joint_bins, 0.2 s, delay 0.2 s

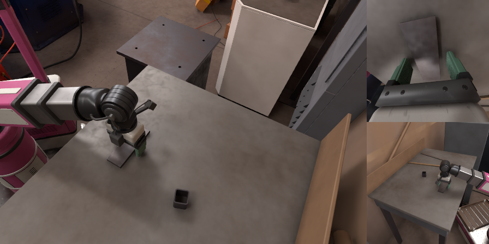R joints -59 110 59 75 0 -110 104, 260 546 19, 0 0 -100, 71 71 0, 78. Camera 665 564 656, -56 21 -80, 26 96 6

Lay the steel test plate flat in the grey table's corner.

128 128 128 128 128 128 128 211
